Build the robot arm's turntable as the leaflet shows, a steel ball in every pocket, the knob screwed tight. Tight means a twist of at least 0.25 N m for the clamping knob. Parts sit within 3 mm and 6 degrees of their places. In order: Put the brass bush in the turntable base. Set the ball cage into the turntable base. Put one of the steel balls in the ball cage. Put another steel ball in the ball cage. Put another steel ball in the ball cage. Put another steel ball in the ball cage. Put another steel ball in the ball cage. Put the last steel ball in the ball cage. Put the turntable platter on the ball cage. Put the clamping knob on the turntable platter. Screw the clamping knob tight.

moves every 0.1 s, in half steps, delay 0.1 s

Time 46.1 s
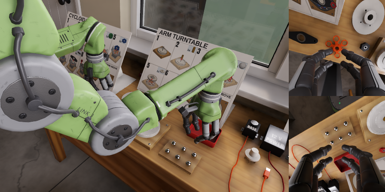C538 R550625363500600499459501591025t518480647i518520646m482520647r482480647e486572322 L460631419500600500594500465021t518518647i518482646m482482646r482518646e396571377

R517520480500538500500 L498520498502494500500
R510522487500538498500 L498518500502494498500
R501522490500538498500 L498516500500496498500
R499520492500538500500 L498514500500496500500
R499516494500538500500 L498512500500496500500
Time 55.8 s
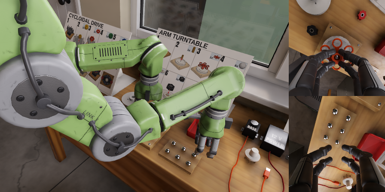C538 R553634358499600499520501598025t518480647i518520646m482520647r482480647e486575321 L508631392501600501599500488005t519510646i518489646m482488646r482512646e431566380

L498510500
L498514500
L498518500
L496520500
L496520500
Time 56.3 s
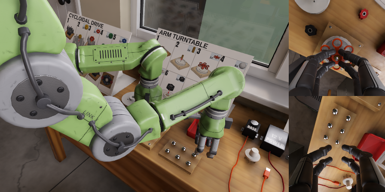C538 R553634358499600499520501598025t518480647i518520646m482520647r482480647e486575321 L508635392500600501599500488005t519510646i518489646m482488646r482512646e432566380

L498516500
L498512500
L498506500
Lt500502500i500498500m500499500r500501500
Lt500506501i500494501m500495500r500505500
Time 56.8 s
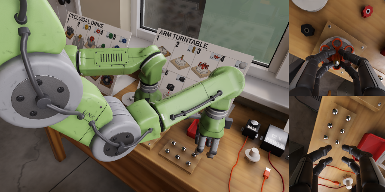C538 R553634358499600499520501598025t518480647i518520646m482520647r482480647e486575321 L508639391501600501599500488005t519510646i518489646m482488646r482512646e432567380

Lt500509501i500491501m500492501r500508501
hold
hold
Lm500498500r500502500
hold
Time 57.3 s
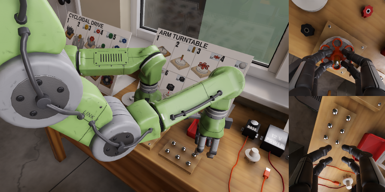C538 R553634358499600499520501598025t518480647i518520646m482520647r482480647e486575321 L508639391501600501599500488023t519520647i518480647m482480647r482520647e432567380

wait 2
R498500500 L496492500t500505500i500495500m500495500r500505500
L496486500t500506500i500494500m500494500r500506500
R496502500 L498474500r500505500
R496504502 L498462502
R496508502 L496450502
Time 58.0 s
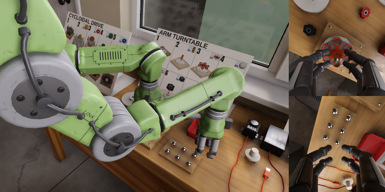C538 R553635359499600499520501598025t518480647i518520646m482520647r482480647e486575321 L508634392501600501599499488035t519525647i518475647m482475647r482525647e431566380

R498508502 L494442503
R498508500 L486440512500504500500
R498508500 L473448527500508502500
R498510502 L455464543500514502500
R496512502 L443480554500522502500
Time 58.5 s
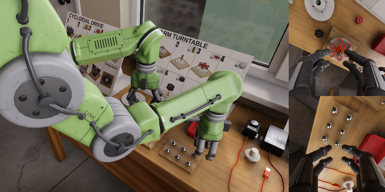C538 R553638359499600499520501598025t518480647i518520646m482520647r482480647e486575321 L503620397501600501599499483035t519526647i518474647m482474647r482525647e427565381

R496512502 L436488561500526502500
R496512500 L436490563500526500500
R498512500 L438490561500526500500
R498512500 L438490559500526502500
R498512500 L443490558502524502500
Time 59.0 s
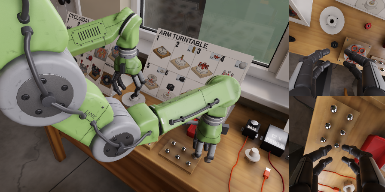C538 R553641359499600499520501598025t518480647i518520646m482520647r482480647e486575321 L487618412501600500592499460035t519526647i518474647m482474647r482525647e415565384

R498512500 L445492554502522502500
R498510500 L450492548502520502500
R498508500 L455492543500520500500
R498506500 L461492538500516500500
R498504500 L468494530500512500500
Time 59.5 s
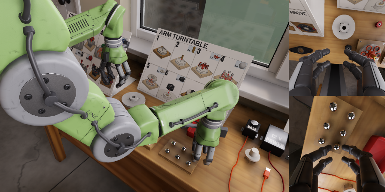C538 R553644359499600499520501598025t518480647i518520646m482520647r482480647e486576321 L475615425502600500583499444035t519526647i518474647m482474647r482525647e409564385

R498502500 L475496521502508502500
R498502500 L484498514502506502500
hold
hold
Rt500500499 L498498500
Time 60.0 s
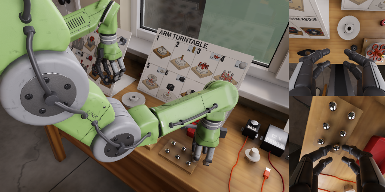C538 R552645359499600499520501598025t518480647i518520646m482520647r482480647e486576321 L472615428500600500581500441035t519526647i518474647m482474647r482525647e408564385

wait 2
R498500498
Rt500502501i500498501m500497500r500503500
R500500498t500504501i500496501m500495500r500505500
Rt500504500i500496500r500505500
Rt500502499i500497499m500497499r500503499
Rt500502499i500497499m500497499r500503499
Rt500503499i500497499
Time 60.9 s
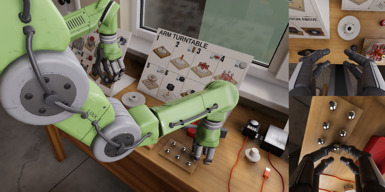C538 R553645359499600499520501598018t518483646i518517646m482515646r482484646e486576321 L472615428500600500581500441035t519526647i518474647m482474647r482525647e408564385

R498500498
Rt500502500
Rm500499500
hold
R498498500
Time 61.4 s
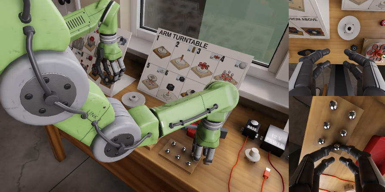C538 R553645359499600499520501598016t518484646i518517646m482513646r482486646e486576321 L472615428500600500581500441035t519526647i518474647m482474647r482525647e408564385

hold
R498496500
hold
R498496500i500497500r500501500
hold
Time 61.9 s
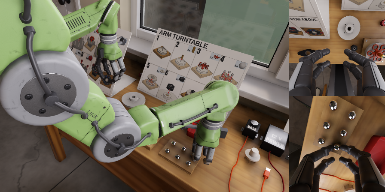C538 R553645359499600499520501598017t518484647i518517646m482513646r482486646e486576321 L472615428500600500581500441035t519526647i518474647m482474647r482525647e408564385

hold
Rt500502499m500499500
R498496500
R498492500
R498486500
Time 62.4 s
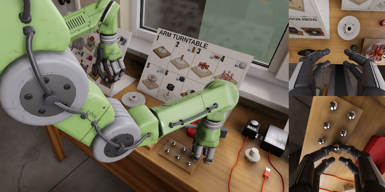C538 R553644359500600499520501598016t518484646i518516647m482512646r482487646e486576321 L472615428500600500581500441035t519526647i518474647m482474647r482525647e408564385

R498474500
R498462500
R491456505
R480456514500502500500
R463470526500504500500
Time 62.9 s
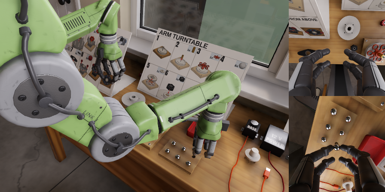C538 R551635360500600499521501598016t518484646i518516647m482512646r482487646e485575321 L472615428500600500581500441035t519526647i518474647m482474647r482525647e408564385

R449486536500504500500
R440496543500504500500
R438498547500504500500
R438498547500504500500
R438500545500506502500
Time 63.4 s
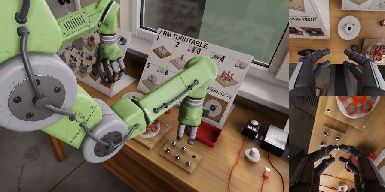C538 R536633371501600499524501597016t518484646i518516647m482512646r482487646e479576320 L472615428500600500581500441035t519526647i518474647m482474647r482525647e408564385

R438498545
R440498543502504502500
R447500538502504500500
R454504533502504500500
R467514522
